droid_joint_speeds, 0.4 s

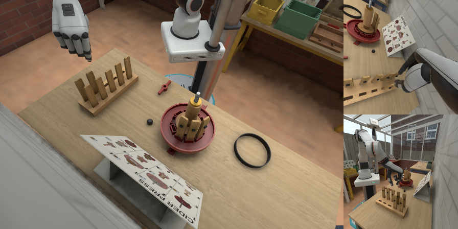R joints -18 19 94 20 74 -115, 552 298 276, 2 -1 -100, -8 100 -1, 10, tips 21 44 177, 22 89 178, 9 62 106, -14 57 93, -30 55 84. Torso joints 512. Base. Camera 383 941 783, -18 -51 -84, -98 20 8

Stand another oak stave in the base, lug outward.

[0.01, 0.28, -0.33, -0.23, 0.47, -0.57, 0.92, 0.000, 0.000, 0.000, 0.000, 0.000, 0.000, 0.000, 0.000, 0.000, 0.000, 0.000, 0.000, 0.000, 0.000, 0.000, 0.000, 0.000, 0.000, 0.000]
